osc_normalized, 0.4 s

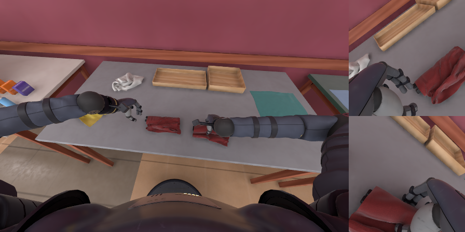R 444 -187 18, 0 0 -100, 98 -18 0, 29, tips 14 19 125, 25 62 126, 6 63 126, -10 40 59, -21 40 53. L 457 186 117, -6 -17 -98, -95 31 0, 25, tips 15 -27 124, 23 -67 125, 6 -67 125, -10 -40 66, -21 -39 60. Base. Head 0 54. Camera 123 0 584, 58 0 -81, 0 -100 0

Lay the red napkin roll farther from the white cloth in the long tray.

[0.001, -0.001, 0.010, 0.000, 0.000, 0.000, 1.00, 0.000, 0.000, 0.000, 0.000, 0.000, 0.000, 0.000, 0.000, 0.000, 0.001, 0.006, -0.010, -0.003, 0.008, -0.015, 0.000, 0.000, 0.000, 0.000, 0.000, 0.000, 0.46, 0.000, 0.000, 0.000, 0.000, 0.000, 0.000, 0.000, 0.000, 0.000, 0.000, 0.000, 0.000, 0.000, 0.000, 0.000, 0.000, 0.000, 0.000, 0.000, 0.000]
